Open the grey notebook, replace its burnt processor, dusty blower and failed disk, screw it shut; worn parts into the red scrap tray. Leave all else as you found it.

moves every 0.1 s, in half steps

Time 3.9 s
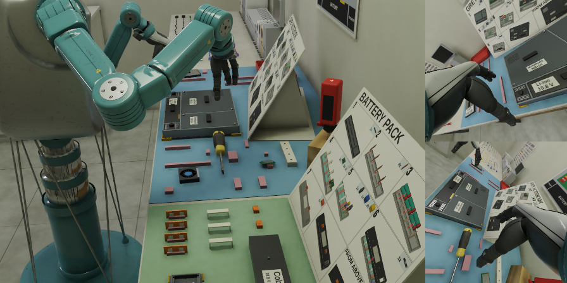C526 R506609544501600500533500594096t515488623i521606624m504606625e452590477 L461627641500600500406500466096t515512623i521394624m504394625e392634644

R500536500e504526489 L500536500e508544487
R497522500e504518489 L500522500e517536490
Re501504492 Le512518493
hold
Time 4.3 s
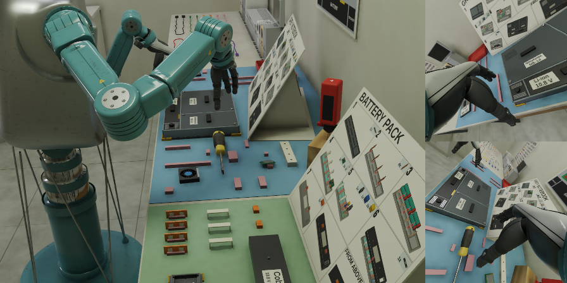C526 R506616544501600500533500594096t515488623i521606624m504606625e452594475 L461634641500600500406500466096t515512623i521394624m504394625e394642642

R500498500
R500502500
L500502500
R502500499500502500500t500501500i500499500m500498500
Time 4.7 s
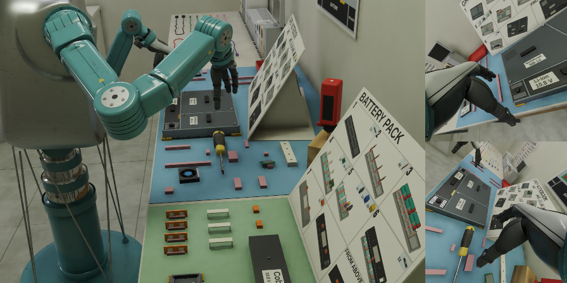C526 R506615544501600500533500594096t515488623i521606624m504606625e452593475 L461634641500600500406500466096t515512623i521394624m504394625e394641642

R524488492500518500500t500507501i500493501m500493500
R554476482501540502500t500511501i500488501m500488500
R576468475504556502500t500515501i500486501m500488500
R587464473504566499500t500511500i500490500m500488500
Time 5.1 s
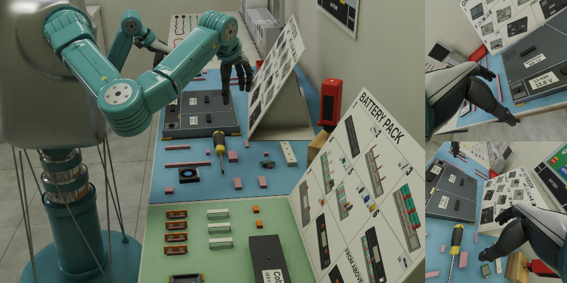C526 R513612541500600501550500587084t515497624i521595626m504597625e455592476 L461633641500600500406500466096t515512623i521394624m504394625e394641642

R588462471504568499500t500509500i500495500m500497500
R587460470504570499500t500502500i500501500m500499500
R586458468503570498500t500501500i500499500m500498500
R589458469503570498500
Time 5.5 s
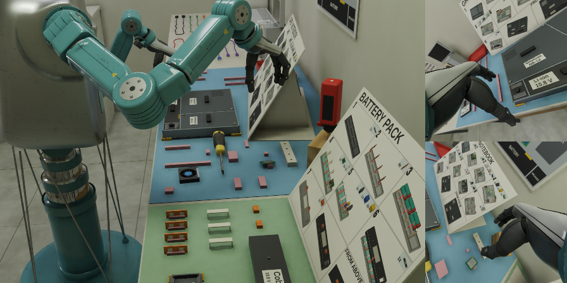C526 R534603534501600504588497547068t515506624i521589626m504590625e463590481 L461634641500600500406500466096t515512623i521394624m504394625e394641642

R589458469503570498500
R589458469500570497500
R589458469500568497500
R589460469502568496500
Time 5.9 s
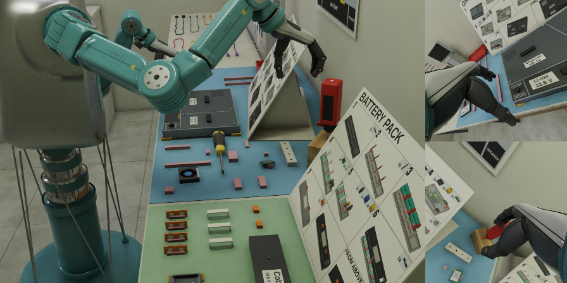C526 R550595528503600505600496505066t515507624i521588626m504588625e475587493 L461633641500600500406500466096t515512623i521394624m504394625e394641642

R586464468502568496500
R584470469499566496500
R565488476499552496500
R542512483499536496500
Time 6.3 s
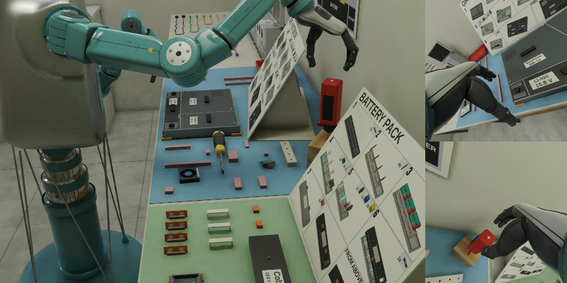C526 R569588521507600504589495455066t515507624i521588626m504588625e484579508 L461634641500600500406500466096t515512623i521394624m504394625e394641642

R522518489498520497500
hold
hold
hold
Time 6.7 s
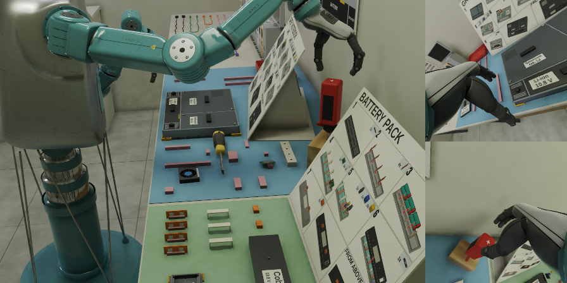C526 R572590519509600503585494448066t515507624i521588626m504588625e485578510 L460634641500600500406500466096t515512623i521394624m504394625e394641642

hold
R498530494500498500500
R495562486
R498580487
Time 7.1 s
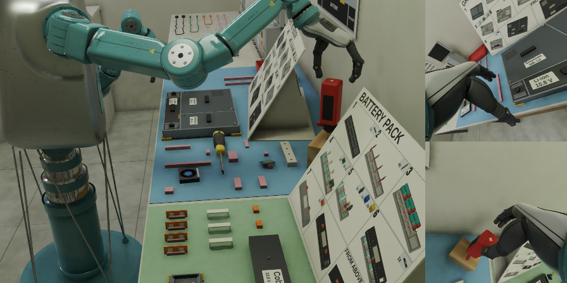C526 R571596518509600502585494448066t515507624i521588626m504588625e484582508 L460634641500600500406500466096t515512623i521394624m504394625e394641642

R499580496
R500570500
R500558500
R499544498
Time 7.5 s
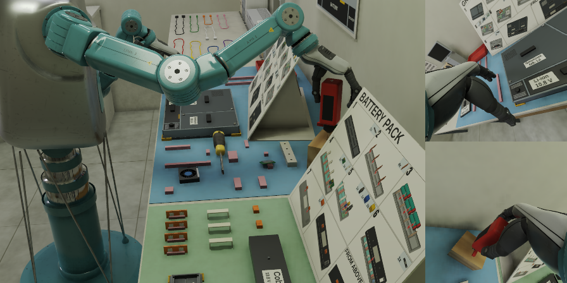C526 R571610517509600502585494448066t515507624i521588626m504588625e481590506 L461634641500600500406500466096t515512623i521394624m504394625e394641642

R499532498
R499516498
hold
hold
Ri500498500m500497500
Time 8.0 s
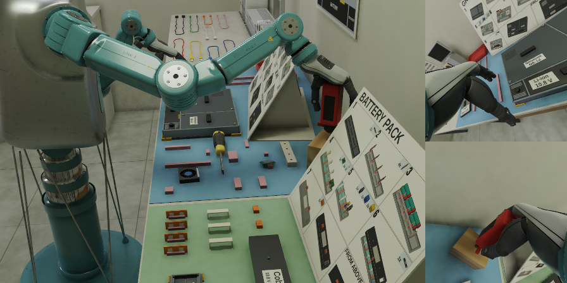C526 R571615517509600503585494448066t515507624i521588626m504588625e480592505 L461634641500600500406500466096t515512623i521394624m504394625e394641642

Ri500496500m500495500
Ri500496500m500495500
Ri500495500m500495500
Ri500495500m500495500
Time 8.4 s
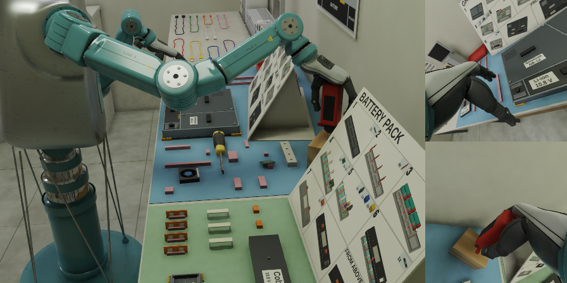C526 R571615517509600503585494448060t515507624i521582626m504581625e480592505 L461634641500600500406500466096t515512623i521394624m504394625e394641642

Ri500495500m500495500
Ri500495500m500495500
Ri500495500m500495500
Ri500495500m500495500
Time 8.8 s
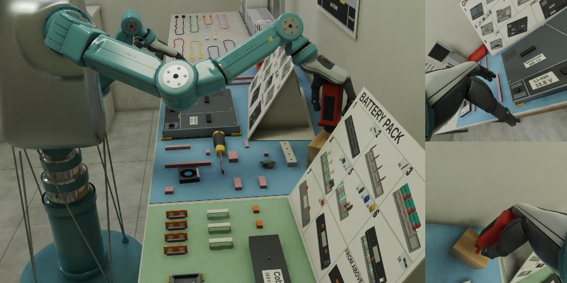C526 R571615517509600503585494448053t515507624i521576626m504575625e480592505 L461634641500600500406500466096t515512623i521394624m504394625e394641642

Ri500494500m500495500
Ri500495500m500495500
Ri500494500m500495500
Ri500494500m500495500
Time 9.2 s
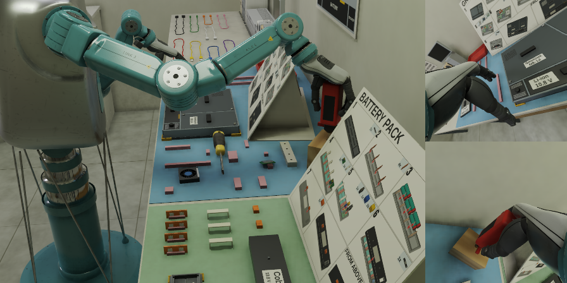C526 R571615517509600503585494448047t515507624i521569626m504569625e480592505 L461634641500600500406500466096t515512623i521394624m504394625e394641642

Ri500494500m500495500
Rt500509500i500495499m500498499
Rt501526497i500486495m500493497
Rt503540492i499477491m500488495
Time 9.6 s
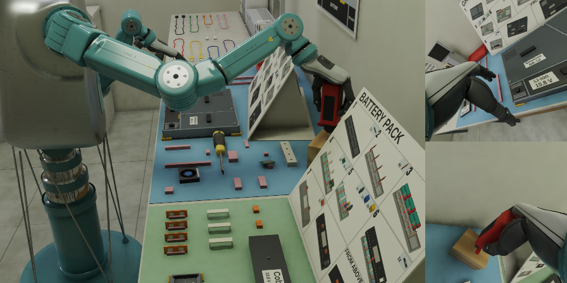C526 R571615517509600502585493448037t515515624i521566625m504567625e480592505 L461634641500600500406500466096t515512623i521394624m504394625e394641642

Rt503538489i499473488m500485494
R500494500t503541487i499471487m501483493
R501470502i497469487m501481493
R501440502t504540487i496469487
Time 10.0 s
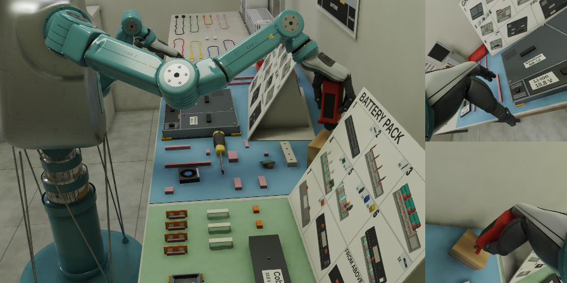C526 R571614517509600502585494448035t515515624i519566625m505566625e480591505 L461634641500600500406500466096t515512623i521394624m504394625e394641642

R500420500
R500416500e515454506
R500428500
R499444498t504543486
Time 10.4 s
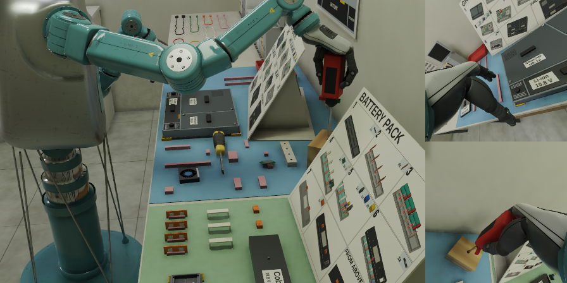C526 R571597517509600503585493448035t515514624i521564626m505565626e483583507 L461634641500600500406500466096t515512623i521394624m504394625e394642642

R499468498
hold
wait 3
Lm500501500
Li498500500m500515500
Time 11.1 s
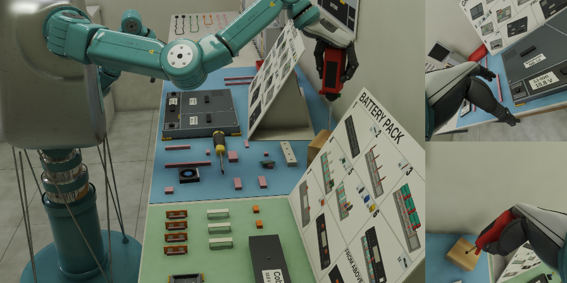C526 R571594517509600503585494448035t516514624i521564626m505565626e484581507 L461634641500600500406500466096t515512623i521394624m504394625e394642642

R500498500 Li496500500m500547485
Li495500500m501554465
Lm502540454
Li498500500m502517465
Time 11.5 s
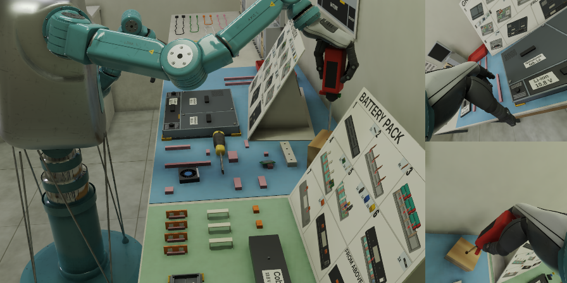C526 R571594517509600503585494448035t516514624i521564626m505565626e484581507 L461634641500600500406500466073t515512623i516395624m505451592e394642642

hold
hold
hold
R469492526500484500500
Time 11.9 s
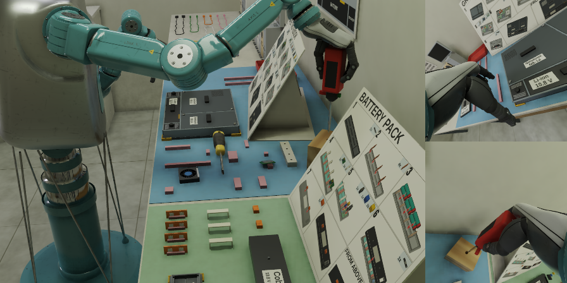C526 R571594517509600503585494448035t516514624i521564626m505565626e484581507 L461634641500600500406500466071t515512623i516394624m506457575e394642642

R435486554500468500500
R412484569500460500500
R404486575501456502500
R403486580501454502500
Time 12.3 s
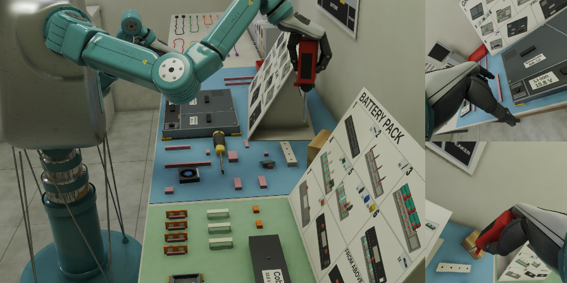C526 R555592530509599505596493472035t516514624i521564626m505565626e479587500 L461634641500600500406500466071t515512623i516394624m506457575e394642642

R405486583501452502500e484512479 L503498498496498498500t500498501i500502501
R406488585500452503500 L516488488480490490500t500496501i500504501e508498504
R406492585500452503500 L531476474460482483500t500495501i500505501e514496512
R414496592501450502500e499508506 L544468465446476475500t500495501i500504501e512496513
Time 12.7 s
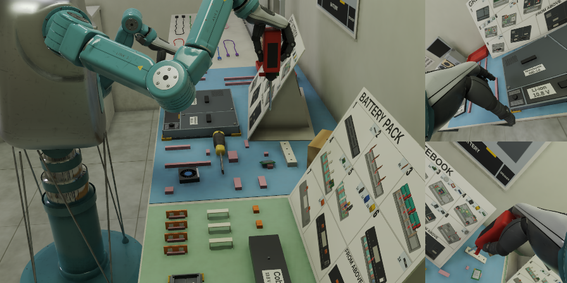C526 R536589548507599507600492506035t516514624i521564626m505565626e476590497 L464631638507599486408500460065t515509624i516401626m506457575e396641643

R421502599501448502500e506498511 L550464460443474470500t500483503i500514502m500500497e502500509
R433508605501448502500e512502523 L546462458442474466500t500497501i500498499m500500499e484506509
R443514608501448502500 L543464458444472462500t500488502i500507501m500500498e470510513
R447520610501448502500 L544466455444472459500t501477501i501518500m500500497e459512516
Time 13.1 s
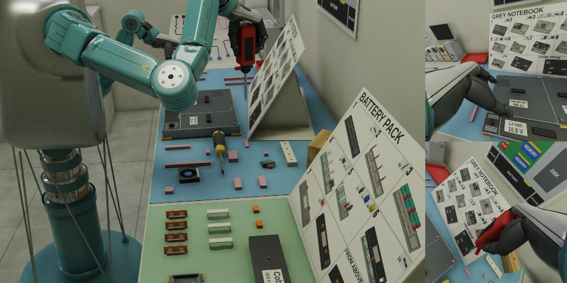C526 R522591570504599509591492542035t516514624i521564626m505565626e479591502 L475623628534581452418501443050t515499626i516411628m506457573e394642645

R448522611501446502500 L545468454446472458500t500506499i500490498m500500501e456510515
R449520608501448502500 L547470452448472454500t500499500i500495500m500500501e456508511
R451518602501452502500 L548474451451472452500t500489499i500506499m500500498e460506500
R459514583501462502500 L552474449456474451500t501474499i501524500e475504486
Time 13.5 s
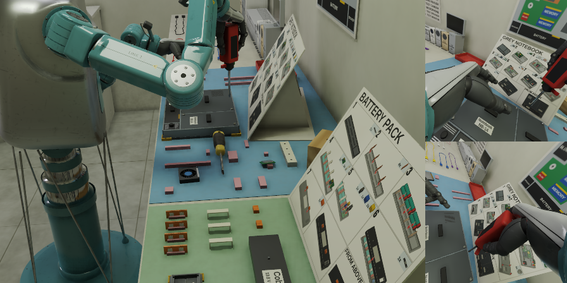C526 R512596590500600510572493569035t516514624i521564626m505565626e482595515 L485616618562549438430500429043t515493627i516413628m506457573e386644647

R473510560502472499500 L555476446462476453500t501480498i501519499m500500497e496500471
R485506534502484499500 L556484445475484466500t500527497i499474497m500500504e522494473
L559494448486492481500e548490487
L556502458t499528498e562486503
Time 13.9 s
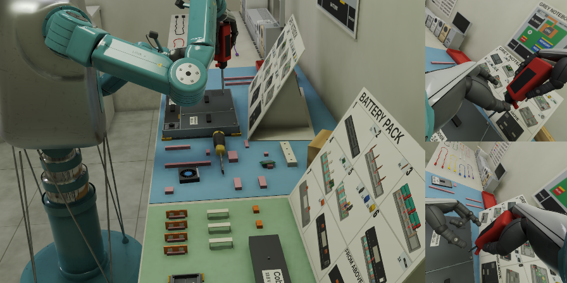C526 R507598601499599510559492581035t516514624i521564626m505565626e483596520 L499610606580513441441500420047t516496626i516409627m506457573e391642642

L549508466e560486513
L530504480e537488510
Le514496505
hold
